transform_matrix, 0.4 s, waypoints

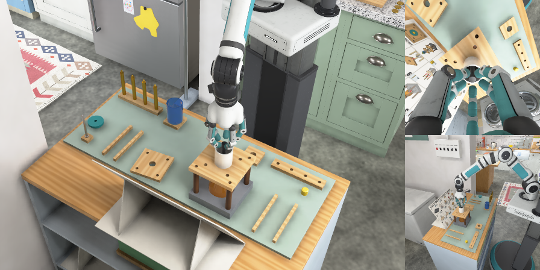R 577 319 256, 0 2 -100, -24 97 2, 27, tips 0 -21 147, 20 -7 146, 13 17 147, -12 17 147, -20 -6 146. Base. Camera 1360 1018 1333, -50 -50 -71, -72 69 2
matrix: -0.972 -0.236 -0.003 0.577 -0.236 0.972 0.015 0.319 -0.001 0.015 -1.000 0.256; gripper: 0.027; thumb: 0.000 -0.021 0.147; index: 0.020 -0.007 0.146; middle: 0.013 0.017 0.147; ring: -0.012 0.017 0.147; little: -0.020 -0.006 0.146
base: 0.000 0.000 0.000

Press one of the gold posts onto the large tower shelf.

matrix: -0.989 -0.148 -0.003 0.561 -0.148 0.989 0.002 0.249 0.003 0.002 -1.000 0.270; thumb: 0.000 -0.022 0.146; index: 0.021 -0.007 0.146; middle: 0.013 0.018 0.147; ring: -0.012 0.017 0.146; little: -0.021 -0.006 0.146
